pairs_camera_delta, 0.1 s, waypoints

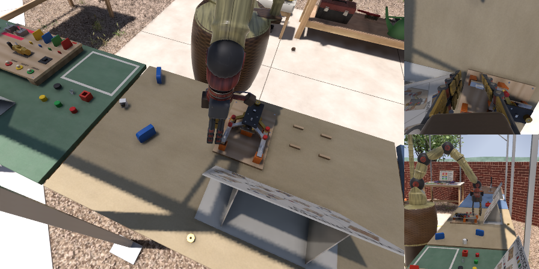R 42 -10 660, -3 55 83, 9 -83 55, 50. Base. Camera 1501, 4 -55 -83

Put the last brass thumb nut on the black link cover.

position x=-64 y=+69 z=-33 rotation rx=-1.4 ry=-13.2 rz=-19.2 | base forward=+0 left=+0 turn_left=+0.0
